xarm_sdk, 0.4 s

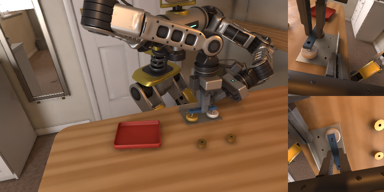R 342 -241 827, 0 0 -100, 83 -55 0, 15. L 316 -165 802, -50 -74 -45, -83 56 0, 3. Base. Camera 612 -709 1189, -67 55 -51, 67 73 -9
right.set_servo_cartesian([341.6, -241.2, 827.3, 179.7, 0.0, 56.4])
right.set_gripper_position(115)
left.set_servo_cartesian([316.1, -164.6, 802.0, -179.7, -63.3, -124.0])
left.set_gripper_position(20)
base.move(0.0, 0.0, 0.0)

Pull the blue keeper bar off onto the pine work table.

right.set_servo_cartesian([351.6, -249.0, 836.4, 179.8, 0.0, 56.4])
right.set_gripper_position(0)
left.set_servo_cartesian([316.1, -164.5, 802.1, -179.6, -63.3, -124.1])
left.set_gripper_position(4)
